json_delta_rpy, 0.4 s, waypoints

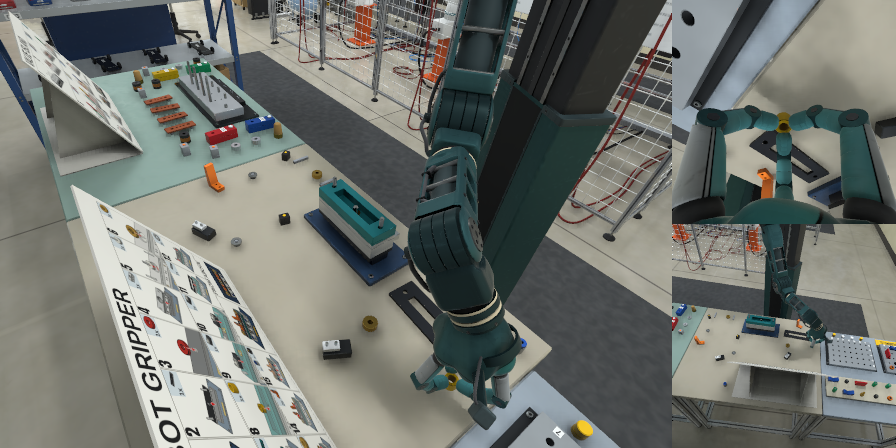R 219 455 36, 0 1 -100, 65 -76 0, 14, tips 0 -16 135, 13 8 136, -13 8 135. Base. Camera 431 658 551, -13 -72 -68, -99 14 4

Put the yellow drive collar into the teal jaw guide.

{"arm": {"position": {"x": 23.7, "y": -94.6, "z": 113.0}, "rotation": {"roll": -0.4, "pitch": 0.2, "yaw": -8.6}, "grip": 0.00, "thumb": {"thumb_x": 0.0, "thumb_y": 4.0, "thumb_z": -2.8}, "index": {"index_x": -7.0, "index_y": -4.0, "index_z": -4.9}, "middle": {"middle_x": 6.6, "middle_y": -3.5, "middle_z": -4.2}}, "base": {"forward": -0.1, "left": 0.0, "turn_left": 0.0}}
